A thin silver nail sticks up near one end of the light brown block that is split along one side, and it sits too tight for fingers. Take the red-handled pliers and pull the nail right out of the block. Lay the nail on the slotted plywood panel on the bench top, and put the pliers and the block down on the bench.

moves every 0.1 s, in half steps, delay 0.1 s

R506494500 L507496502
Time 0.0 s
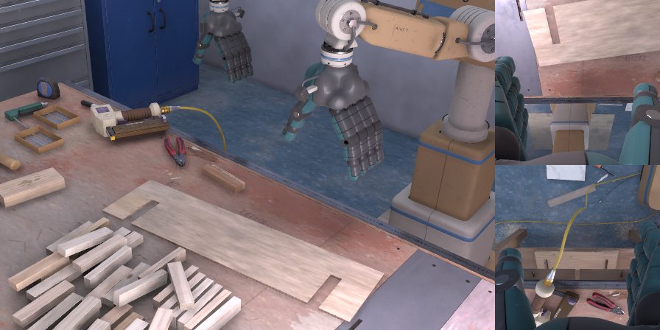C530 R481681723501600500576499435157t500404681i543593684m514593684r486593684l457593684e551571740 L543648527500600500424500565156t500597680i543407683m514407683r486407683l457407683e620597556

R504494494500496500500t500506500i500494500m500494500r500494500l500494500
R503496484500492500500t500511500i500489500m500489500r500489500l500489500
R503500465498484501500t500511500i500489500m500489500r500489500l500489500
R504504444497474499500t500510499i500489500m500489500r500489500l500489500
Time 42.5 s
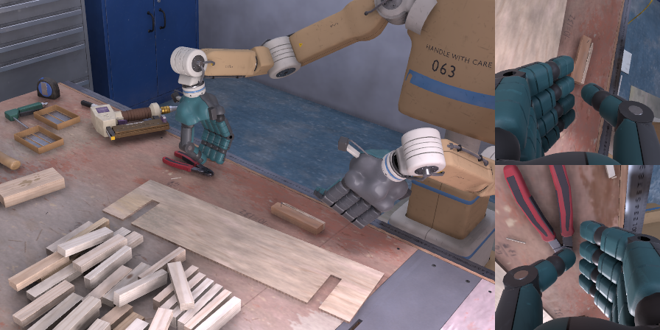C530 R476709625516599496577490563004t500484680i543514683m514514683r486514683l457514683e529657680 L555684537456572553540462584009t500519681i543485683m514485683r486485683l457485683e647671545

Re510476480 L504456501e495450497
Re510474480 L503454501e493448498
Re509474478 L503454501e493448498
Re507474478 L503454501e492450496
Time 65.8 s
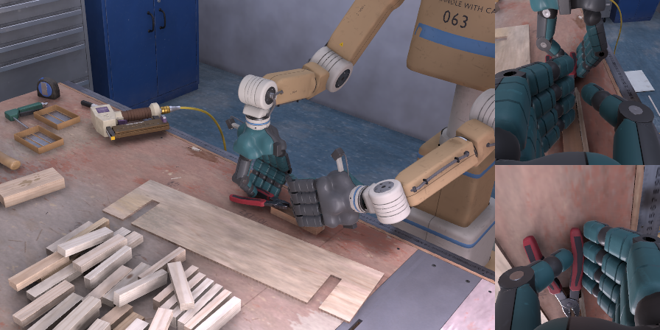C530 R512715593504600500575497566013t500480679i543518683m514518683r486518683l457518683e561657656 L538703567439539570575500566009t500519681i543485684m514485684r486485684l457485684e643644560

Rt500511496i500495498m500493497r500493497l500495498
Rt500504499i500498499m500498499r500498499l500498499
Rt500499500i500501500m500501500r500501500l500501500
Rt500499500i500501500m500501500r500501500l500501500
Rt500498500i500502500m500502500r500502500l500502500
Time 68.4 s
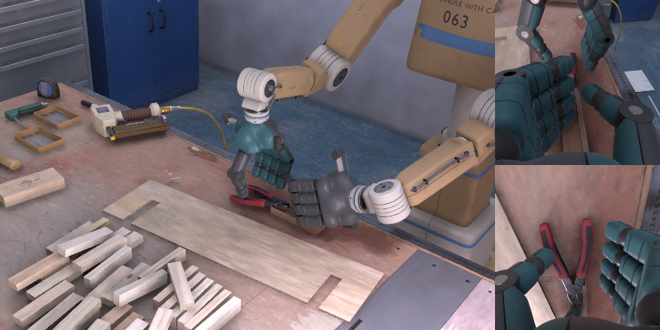C530 R510709589503600499570499572074t500450681i543550684m514550684r486550684l457550684e559655653 L538703567439539570575500566009t500519681i543485684m514485684r486485684l457485684e643644560

R494496489
R497496491501496502500
R499496496
hold
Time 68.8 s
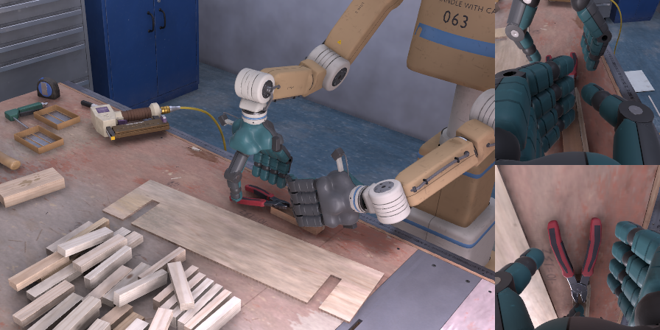C530 R508709586502600499567499574097t500437681i543560684m514560684r486560684l457560684e558654651 L538703567439539570575500566009t500519681i543485684m514485684r486485684l457485684e643644560

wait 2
R500506500500498500500t500500499
R497516499500496500500t500505500i500498500m500498500r500498500l500498500
R497520499500496500500t500501500
R497518499500496500500t500505500
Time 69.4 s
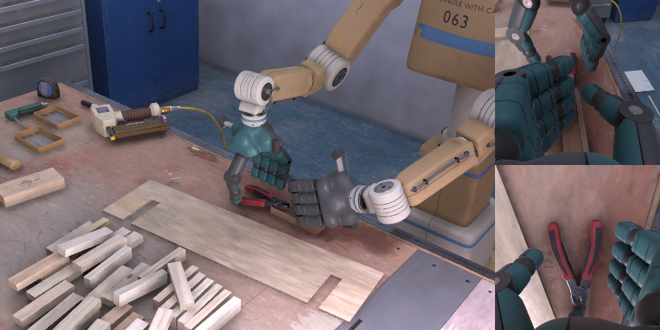C530 R508711587502600499566499575098t500437680i543561684m514561684r486561684l457561684e558654651 L538703567439539570575500566009t500519681i543485684m514485684r486485684l457485684e643644560

R500516500t500511500i500495500m500495500r500495500l500495500
R502512499t500502500i500499500m500499500r500499500l500499500
R503506501t500499500i500499500m500499500r500499500l500499500
hold
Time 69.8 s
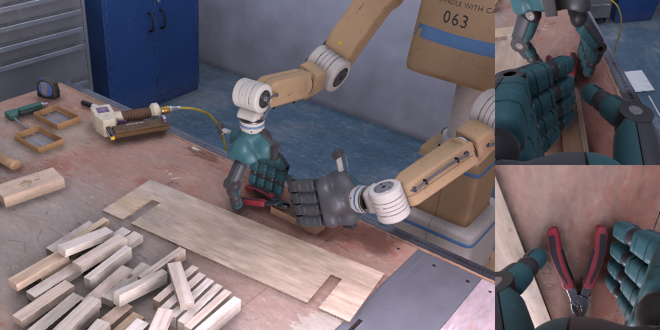C530 R507715586503600500565499576088t500443681i543557684m514557684r486557684l457557684e559654650 L538703567439539570575500566009t500519681i543485684m514485684r486485684l457485684e643644560

Rt500496500
hold
Rt500503500i500497500m500497500r500497500l500497500
Rt500509500i500492500m500492500r500492500l500492500
R500496500t500512500i500488500m500488500r500488500l500488500
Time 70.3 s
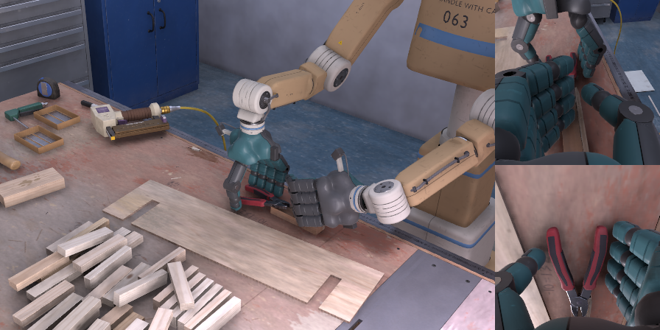C530 R507715587502600499565499576090t500441681i543556684m514556684r486556684l457556684e559654650 L538703567439539570575500566009t500519681i543485684m514485684r486485684l457485684e643644560

Rt500512500i500488500m500488500r500488500l500488500
Rt500512500i500488500m500501500r500488500l500488500
R502498499t500512500i500488500r500488500l500488500
Rt500512500i500488500m500507500r500488500l500488500
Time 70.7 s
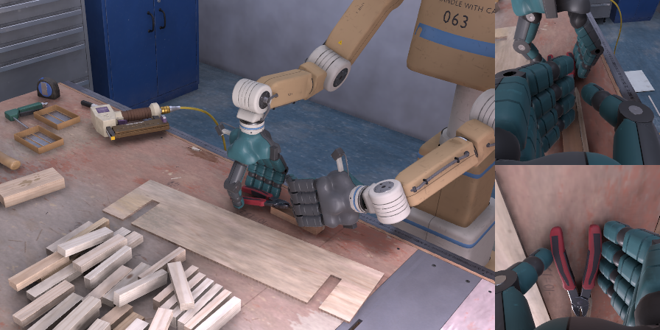C530 R507715587502600499565499576066t500452681i543544684m514544684r486544684l457544684e559654650 L538703567439539570575500566009t500519681i543485684m514485684r486485684l457485684e643644560

Rt500512500i500488500r500488500l500488500
R502496499t500507498i500497499m500497499r500497499l500497499
R500498500t500515496i500494498m500494498r500494498l500494498
Rt500522493i500491497m500491497r500491497l500491497
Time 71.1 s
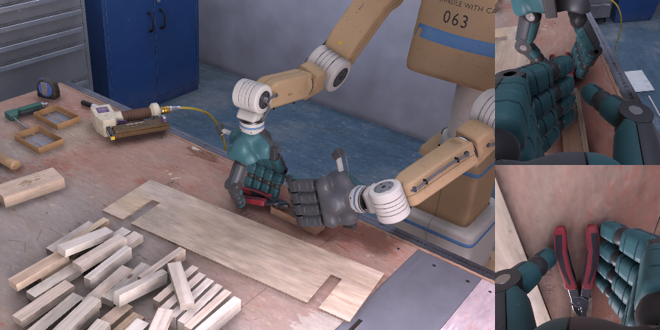C530 R507715587502600499565499576058t500457681i543541684m514541684r486541684l457541684e559654650 L538703567439539570575500566009t500519681i543485684m514485684r486485684l457485684e643644560

Ri500491498m500491498r500491498l500491498
R500496500t500523494i500489498m500488498r500488498l500489498
R499496498
hold
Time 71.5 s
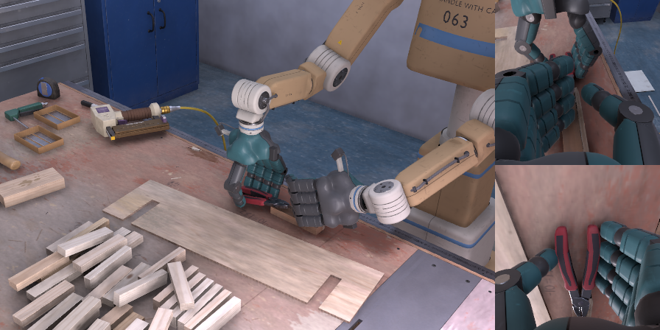C530 R507715586503600500565499576055t500459680i543541683m514541683r486540683l457540683e558654650 L538703567439539570575500566009t500519681i543485684m514485684r486485684l457485684e643644560

hold
Ll500477506
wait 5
R501486502
R501474502
R501468502
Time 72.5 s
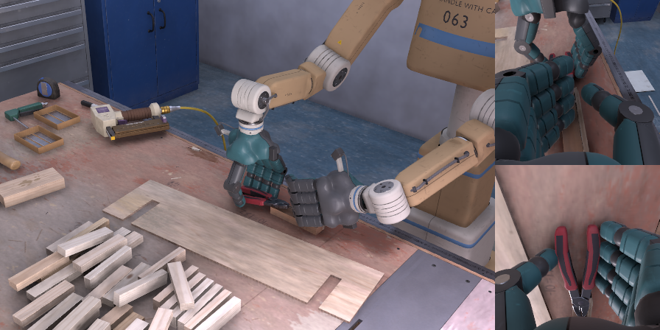C530 R507714586502600500565499576055t500459680i543540683m514540683r486540683l457540683e558653650 L538703567439539570575500566009t500519681i543484684m514484684r486484684l457484684e643644560

R502466499
R504462499
R506462498
R508466497
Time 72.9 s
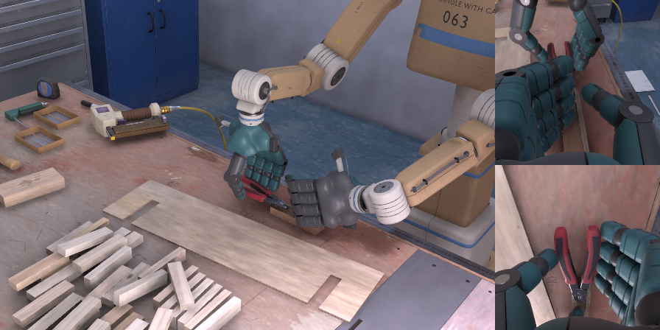C530 R507708587502600500565499576055t500459680i543540683m514540683r486540683l457540683e557653651 L537703567439539570575500566009t500519681i543484684m514484684r486484684l457484684e643645560

R509464495
R511460494496498501500 Ll500478506
R513460494
R514464491
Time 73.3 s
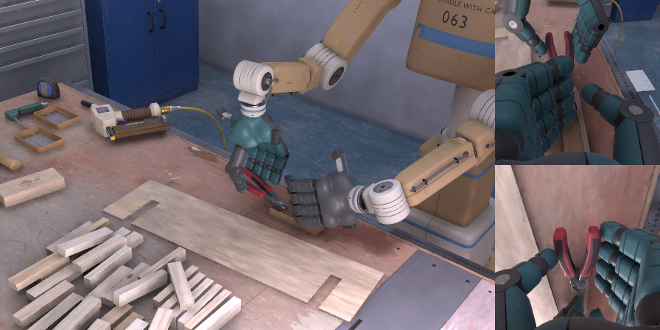C530 R508702586502600499565499576055t500459680i543540683m514540683r486540683l457540683e556652651 L537703566439539569575500566009t500519681i543484684m514484684r486484684l457484684e643645560

R515462489 L510516505
R516464490498500501500
R516470490
R516476490 Ll500480506
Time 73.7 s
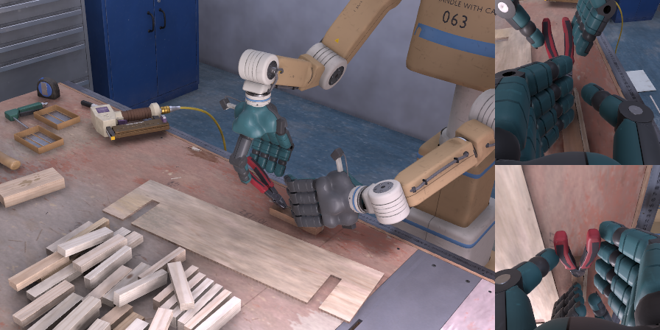C530 R510695584501600498565501576053t500460680i543539683m514539683r486539683l457539683e556652649 L537703567439538569575501566010t500519681i543483684m514483684r486483684l457483684e643644560

R513478489498500501500
R509490495 Ll500481506
hold
Ll500482506
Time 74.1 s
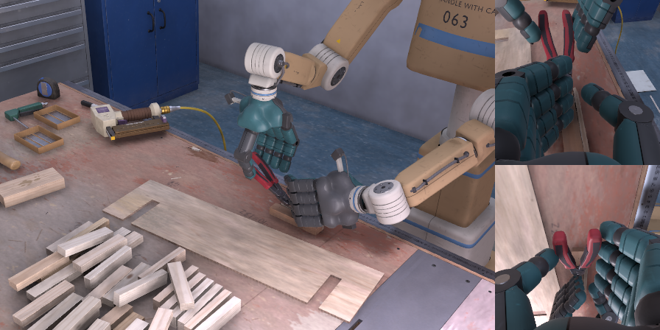C530 R513692582501600497565502576054t500459680i543539683m514539683r486539683l457539683e557652648 L537703567439538569575501566010t500519681i543483684m514483684r486483684l457483684e643644560

hold
R500494500
R491486510 Ll500483505
R479480518500498500500
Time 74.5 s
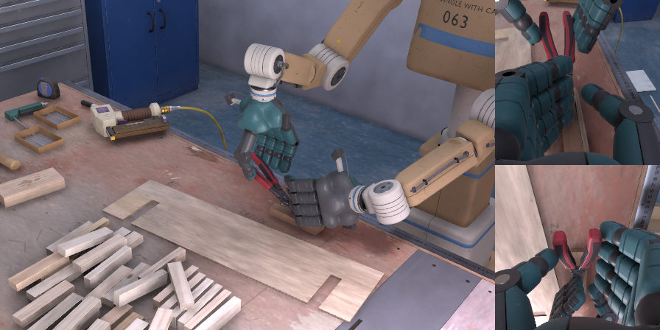C530 R512692582501600497565501576054t500459680i543539683m514539683r486539683l457539683e557652648 L537703567439538569575501566010t500519681i543483684m514483684r486483684l457483684e643644560

R469476521
R465476516498496501500 L512514504l500484505
R462476506493488504500 L512500504
R461480498488478508500 L513486502
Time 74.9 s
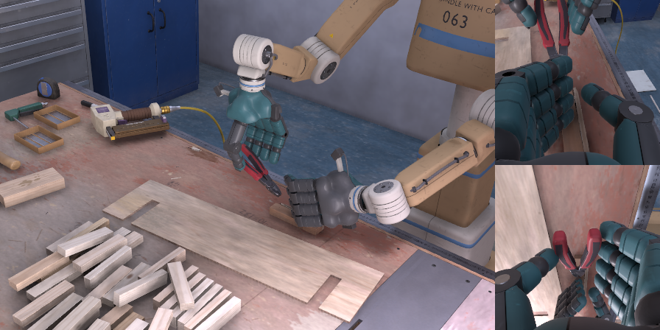C530 R505688586500600496563503578054t500459680i543539683m514539683r486539683l457539683e551649652 L537703567439539569575501566011t500519681i543483684m514483684r486483684l457483684e643645560

R459480491485474511500 L514470497l500486505
R456478489484472514500 L515456493l500494503
R454478488484472516500 L525452481l500501500
R454482488485474518500 L533448466l500503499
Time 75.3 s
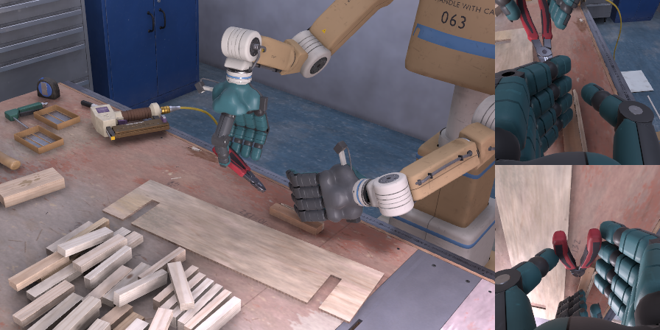C530 R494684583494599485545516588054t500459680i543539683m514539683r486539683l457539683e546646656 L539697565439540569575500566012t500519681i543481685m514481685r486481685l457481685e647649563

R450484489486474520500 L537446454
R446488491486474520500 L540446444501500502500
R446490495488474521500 L541450433501496502500l500501500
R445492500489476523500 L538454424503492501500
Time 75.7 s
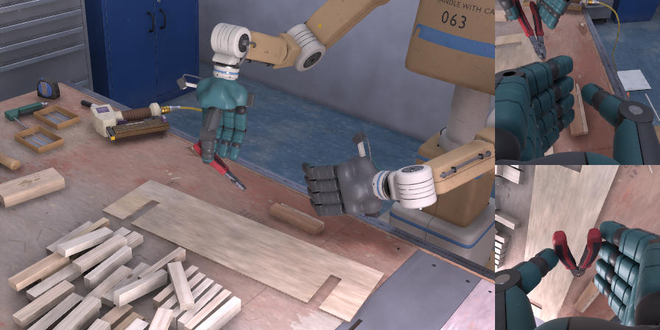C530 R482682581485595472522531593054t500459680i543539683m514539683r486539683l457539683e542643661 L547686553438540568574500567009t500519681i543484684m514484684r486484684l457484684e653652560

R446492503489478525500 L537458416503484501500
R445492506490478527500 L535460410501476502500
R443492507493478528500 L535464410500472500500
R440492510495480529500 L532464409500472500500
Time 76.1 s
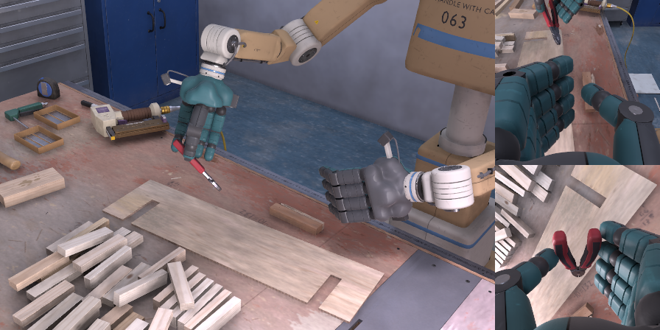C530 R468681581474589462499539592054t500459680i543539683m514539683r486539683l457539683e540641666 L554678534429539559564500577009t500519681i543484684m514484684r486484684l457484684e662653552

R441496512495480529500 L529464406501472502500
R440498516495482529500 L529466406501470502500
R441498520496484531500 L531468409501470502500
R442496522499484534500 L531468411501472502500
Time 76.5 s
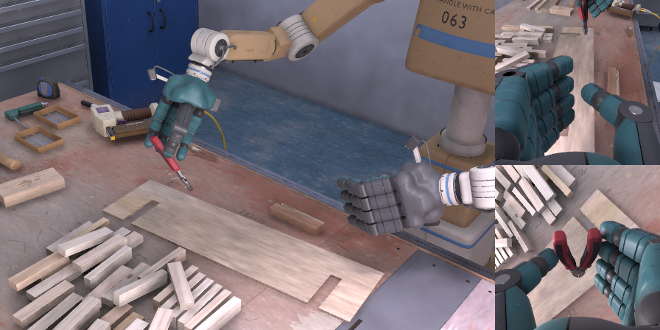C530 R454681583463581455476539589054t500459680i543539683m514539683r486539683l457539683e539639670 L560671513418539542545500589009t500519681i543484684m514484684r486484684l457484684e673653544

R443494526501486534500 L530468414500474500500
R446494527501488534500 L528472421500474500500
R444496529503488533500 L522478440499480503500
R446496533505490534500 L514486461499488503500
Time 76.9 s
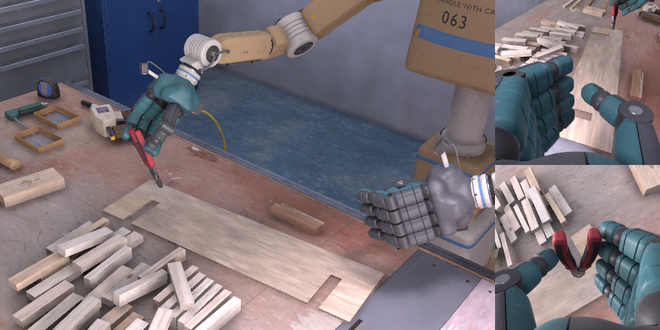C530 R441681588449570450457530585054t500459680i543539683m514539683r486539683l457539683e538638675 L566665494412539525527499596009t500519681i543484684m514484684r486484684l457484684e681651538

R445496538505492534500 L507492483500494500500
R448498541507492533500
R451498542509494533500
R457496540508496531500 L504498501
